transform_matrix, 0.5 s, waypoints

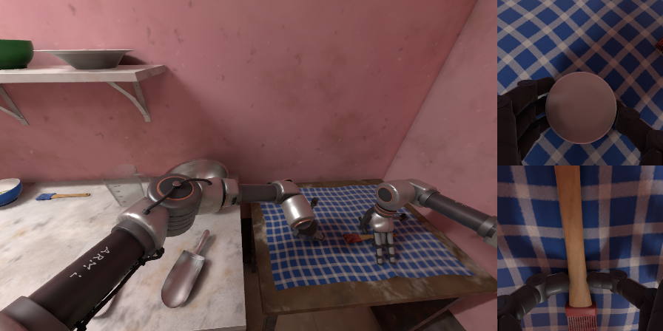R 519 -502 4, -2 0 -100, -100 0 2, 16, tips 0 -19 129, 23 95 136, 0 14 130, -23 95 136. L 555 -270 31, 34 -41 -85, -76 -65 0, 61, tips 0 40 145, 23 -35 147, 0 -38 147, -23 -35 147. Base. Head -5 34. Camera 138 -6 621, 83 -7 -55, -8 -100 0
right matrix: -0.002 -1.000 -0.018 0.519 -1.000 0.002 -0.002 -0.502 0.002 0.018 -1.000 0.004; gripper: 0.016; thumb: 0.000 -0.019 0.129; index: 0.023 0.095 0.136; middle: 0.000 0.014 0.130; ring: -0.023 0.095 0.136
left matrix: 0.547 -0.764 0.341 0.555 -0.648 -0.645 -0.405 -0.270 0.530 0.001 -0.848 0.031; gripper: 0.061; thumb: 0.000 0.040 0.145; index: 0.023 -0.035 0.147; middle: 0.000 -0.038 0.147; ring: -0.023 -0.035 0.147
base: 0.000 0.000 0.000
head: -0.080 0.585

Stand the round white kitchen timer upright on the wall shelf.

right matrix: -0.004 -1.000 0.002 0.520 -1.000 0.004 -0.002 -0.502 0.002 -0.002 -1.000 0.001; gripper: 0.001; thumb: 0.000 -0.016 0.127; index: 0.023 0.088 0.140; middle: 0.000 0.008 0.127; ring: -0.023 0.089 0.140
left matrix: 0.548 -0.764 0.341 0.556 -0.648 -0.645 -0.405 -0.270 0.529 0.001 -0.849 0.030; gripper: 0.043; thumb: 0.000 0.026 0.143; index: 0.023 -0.027 0.146; middle: 0.000 -0.033 0.146; ring: -0.023 -0.027 0.146
